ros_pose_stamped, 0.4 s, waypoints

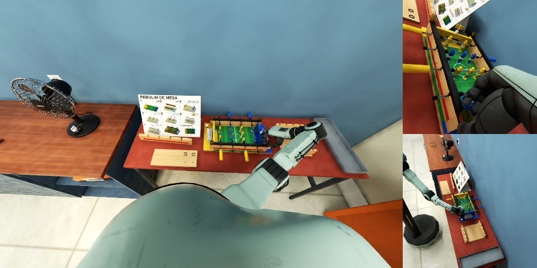R 357 -600 110, 0 0 -100, 95 32 0, 29, tips 20 32 148, 31 81 149, 8 80 149, -14 50 69. Base. Head -23 54. Camera 98 -29 831, 55 -23 -80, -38 -92 0
pose: {position: {x: 0.3566, y: -0.6001, z: 0.1103}, orientation: {x: 0.582, y: 0.813, z: 0.002, w: 0.000}}
gripper: {position: 0.0291}
thumb: {thumb_x: 0.0205, thumb_y: 0.0321, thumb_z: 0.1483}
index: {index_x: 0.0308, index_y: 0.0806, index_z: 0.1494}
middle: {middle_x: 0.0078, middle_y: 0.0800, middle_z: 0.1489}
ring: {ring_x: -0.0141, ring_y: 0.0500, ring_z: 0.0688}
base: {forward: 0.0000, left: 0.0000, turn_left: 0.000}
head: {pan: -0.394, tilt: 0.935}

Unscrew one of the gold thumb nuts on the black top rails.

pose: {position: {x: 0.3625, y: -0.5976, z: 0.1101}, orientation: {x: 0.582, y: 0.813, z: 0.002, w: 0.000}}
gripper: {position: 0.0389}
thumb: {thumb_x: 0.0194, thumb_y: 0.0265, thumb_z: 0.1488}
index: {index_x: 0.0308, index_y: 0.0840, index_z: 0.1494}
middle: {middle_x: 0.0078, middle_y: 0.0855, middle_z: 0.1499}
ring: {ring_x: -0.0131, ring_y: 0.0487, ring_z: 0.0780}
